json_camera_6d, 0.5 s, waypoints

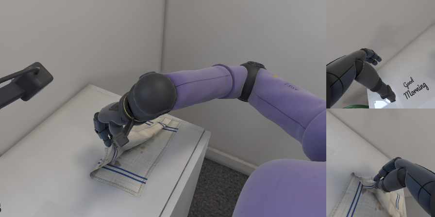R -113 70 576, -6 73 68, -80 -45 41, 0, tips 17 32 107, 26 43 107, 7 43 107. L -215 76 263, -6 73 68, 89 34 -29, 83, tips 17 11 104, 26 -92 107, 7 -92 107. Camera 1324, 6 -73 -68
{"right": {"position": [-0.113, 0.070, 0.576], "rotation": [-0.599, 0.518, -0.611, -0.798, -0.445, 0.405], "gripper": 0.000, "thumb": [0.017, 0.032, 0.107], "index": [0.026, 0.043, 0.107], "middle": [0.007, 0.043, 0.107]}, "left": {"position": [-0.215, 0.076, 0.263], "rotation": [0.443, -0.587, 0.678, 0.894, 0.342, -0.289], "gripper": 0.083, "thumb": [0.017, 0.011, 0.104], "index": [0.026, -0.092, 0.107], "middle": [0.007, -0.092, 0.107]}}

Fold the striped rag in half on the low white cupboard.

{"right": {"position": [-0.101, 0.089, 0.577], "rotation": [-0.659, 0.480, -0.579, -0.751, -0.460, 0.474], "gripper": 0.000, "thumb": [0.021, 0.062, 0.092], "index": [0.026, 0.024, 0.096], "middle": [0.007, 0.031, 0.102]}, "left": {"position": [-0.215, 0.076, 0.263], "rotation": [0.443, -0.588, 0.677, 0.894, 0.342, -0.289], "gripper": 0.083, "thumb": [0.017, 0.011, 0.104], "index": [0.026, -0.092, 0.107], "middle": [0.007, -0.092, 0.107]}}
